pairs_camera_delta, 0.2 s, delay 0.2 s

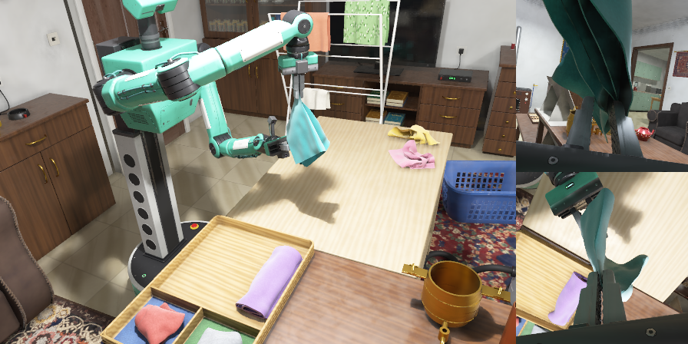R 126 -242 1262, 7 86 51, 97 -18 18, 3. L 127 -86 1357, 48 9 -87, -84 32 -43, 18. Base. Camera 1668, -7 -86 -51

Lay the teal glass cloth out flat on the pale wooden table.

R: position x=+0 y=+0 z=+0 rotation rx=+0.0 ry=+0.1 rz=+0.1 grip=-3 | L: position x=+4 y=+18 z=+0 rotation rx=-2.6 ry=+1.0 rz=-1.4 | base forward=+0 left=+0 turn_left=+0.0
